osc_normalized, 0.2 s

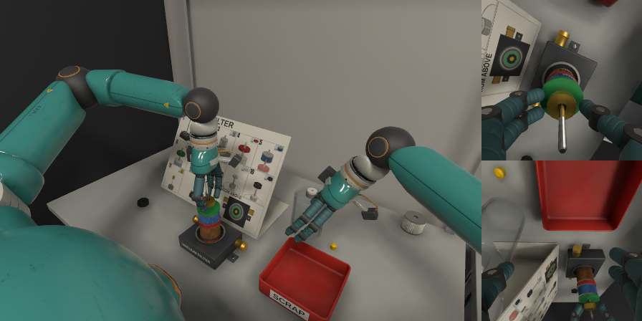R 468 -166 161, 3 50 -86, -100 5 0, 110, tips 0 -65 145, 12 62 147, -12 63 147. L 412 63 159, -1 -1 -100, -97 -22 1, 39, tips 0 29 145, 12 -28 147, -12 -28 147. Base. Camera 0 -261 563, 76 43 -50, 49 -87 0

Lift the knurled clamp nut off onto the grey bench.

[0.000, 0.000, 0.000, 0.000, 0.000, 0.000, -0.75, 0.000, 0.000, 0.000, 0.000, 0.000, 0.000, 0.000, 0.000, 0.000, 0.001, 0.001, 0.001, 0.002, 0.002, -0.661, 0.37, 0.000, 0.000, 0.000, 0.000, 0.000, 0.000, 0.000, 0.000, 0.000, 0.000, 0.000, 0.000]
